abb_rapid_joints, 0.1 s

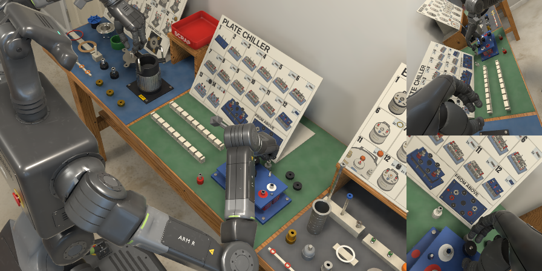R joints 48 41 -43 111 38 -82 38, 520 -193 77, 0 0 -100, 99 15 0, 34, tips 15 22 124, 24 71 125, 6 71 125, -10 40 65, -21 38 58. L joints 93 73 -67 111 115 -77 -26, 402 265 264, 0 0 -100, -39 92 0, 14, tips 15 -32 124, 24 -61 126, 6 -61 125, -10 -40 66, -22 -40 59. Torso joints 251. Base. Camera -105 -748 1103, 41 53 -75, 79 -61 0
T_ROB_R: MoveAbsJ [48.2,41.5,-42.8,110.6,38.2,-82.0,37.8], vmax, fine, tool0;
T_ROB_R: g_MoveTo 33.6;
T_ROB_R: Set_thumb [15.0,22.4,123.9];
T_ROB_R: Set_index [23.7,70.8,125.4];
T_ROB_R: Set_middle [6.0,71.3,124.8];
T_ROB_R: Set_ring [-9.6,40.3,64.9];
T_ROB_R: Set_little [-21.0,38.2,57.8];
T_ROB_L: MoveAbsJ [93.1,73.2,-66.8,111.4,114.7,-77.2,-26.4], vmax, fine, tool0;
T_ROB_L: g_MoveTo 14.0;
T_ROB_L: Set_thumb [14.7,-32.3,124.2];
T_ROB_L: Set_index [24.2,-61.1,125.6];
T_ROB_L: Set_middle [6.3,-61.4,125.0];
T_ROB_L: Set_ring [-9.7,-39.9,65.9];
T_ROB_L: Set_little [-21.8,-39.6,59.2];
Set_torso [251.4];
Set_base [0.0,0.0,0.0];

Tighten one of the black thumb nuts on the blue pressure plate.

T_ROB_R: MoveAbsJ [49.4,41.7,-42.3,111.1,39.9,-83.0,36.8], vmax, fine, tool0;
T_ROB_R: g_MoveTo 33.5;
T_ROB_R: Set_thumb [15.0,21.9,124.0];
T_ROB_R: Set_index [23.7,71.4,125.4];
T_ROB_R: Set_middle [6.1,71.5,124.9];
T_ROB_R: Set_ring [-9.6,40.3,65.9];
T_ROB_R: Set_little [-21.0,39.2,58.9];
T_ROB_L: Set_thumb [14.7,-32.4,124.2];
T_ROB_L: Set_index [24.1,-60.9,125.5];
T_ROB_L: Set_middle [6.2,-60.8,125.0];
T_ROB_L: Set_ring [-9.7,-39.8,65.9];
T_ROB_L: Set_little [-21.7,-39.6,59.2];
